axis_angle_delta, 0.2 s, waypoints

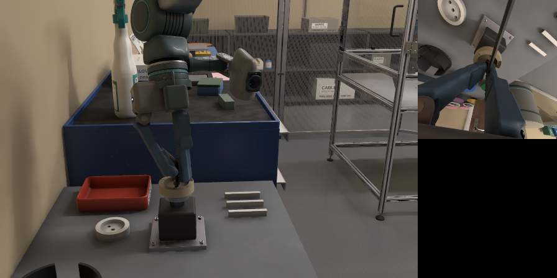R 509 -244 114, -18 33 -93, -88 -47 0, 4. Camera 354 342 392, 17 -92 -34, -98 -18 0

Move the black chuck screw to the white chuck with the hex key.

position: -0.2 -0.2 0.6; rotation: -0.01 -0.02 1.00 16.6; gripper: 0.0
